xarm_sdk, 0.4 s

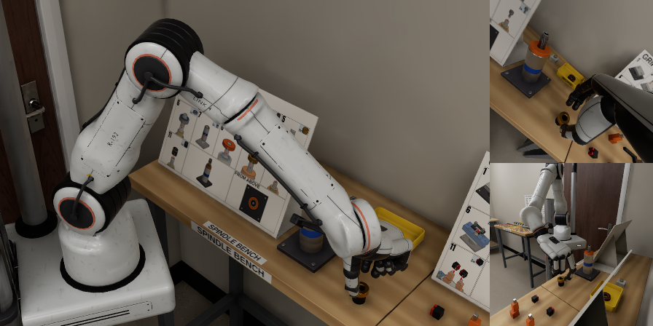R 557 -182 65, 3 3 -100, 80 60 4, 48, tips 21 32 176, 33 101 178, 9 101 178, -14 57 94, -30 55 85. Base. Camera 23 -1036 1078, 25 76 -60, 95 -31 1
arm.set_servo_cartesian([557.1, -181.8, 64.7, 177.9, -0.4, 126.7])
arm.set_gripper_position(300)
arm.move_thumb(21.5, 31.9, 176.4)
arm.move_index(33.3, 101.3, 177.8)
arm.move_middle(9.0, 101.4, 178.0)
arm.move_ring(-14.1, 57.2, 94.1)
arm.move_little(-30.2, 55.4, 85.1)
base.move(0.0, 0.0, 0.0)

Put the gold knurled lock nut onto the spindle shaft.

arm.set_servo_cartesian([555.9, -181.4, 42.1, 177.9, -0.3, 126.7])
arm.move_thumb(21.6, 31.6, 176.5)
arm.move_index(33.3, 100.8, 177.7)
arm.move_middle(9.0, 101.4, 177.5)
arm.move_ring(-14.2, 57.2, 94.3)
arm.move_little(-29.9, 55.4, 85.2)
base.move(-0.2, 0.1, 0.0)
